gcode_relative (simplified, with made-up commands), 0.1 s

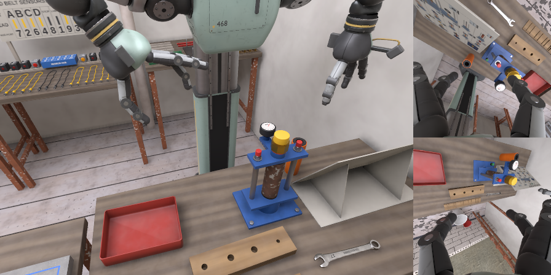R 488 -294 493, 12 51 -85, -16 86 49, 95, tips 0 -59 145, 23 103 129, 0 54 146, -23 103 129. L 472 149 436, 0 0 -100, 49 -87 -1, 95, tips 0 59 146, 23 -103 129, 0 -53 147, -23 -103 129. Base. Camera 927 -318 734, -76 19 -62, 26 96 -3

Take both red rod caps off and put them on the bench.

T1 G91 G1 X-3.8 Y0.2 Z-1.9 A6.7 B-3.0 C-0.3 S79.2
T1 M100 (thumb) 0.0 2.9 -0.3
T1 M100 (middle) 0.0 -3.5 -0.5
T2 G91 G1 X-6.1 Y-5.3 Z-9.2 A0.1 B0.0 C3.8 S79.9
T2 M100 (thumb) 0.0 -1.7 -0.9
T2 M100 (middle) 0.0 3.3 0.0
